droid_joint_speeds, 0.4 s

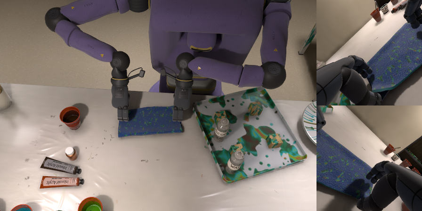R joints 84 72 -90 137 35 -69 75, 471 -279 33, 1 0 -100, 100 0 1, 49, tips 17 8 106, 26 73 106, 7 73 106. L joints 91 -1 -97 105 42 -98 107, 454 -78 31, -2 -1 -100, -100 -3 2, 49, tips 17 -8 105, 26 -73 107, 7 -73 107. Torso joints 195. Camera 1052 -110 949, -56 -4 -83, -7 100 0

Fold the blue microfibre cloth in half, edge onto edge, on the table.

[0.37, 0.05, 0.34, 0.11, 0.66, -0.31, -0.23, 0.00, 0.000, -0.047, -0.004, 0.000, 0.049, 0.000, 0.000, 0.048, 0.000, -0.10, -0.02, 0.23, 0.12, 0.38, -0.14, -0.01, 0.40, 0.000, 0.000, 0.000, 0.000, 0.000, 0.000, 0.000, 0.000, 0.000, 0.000]
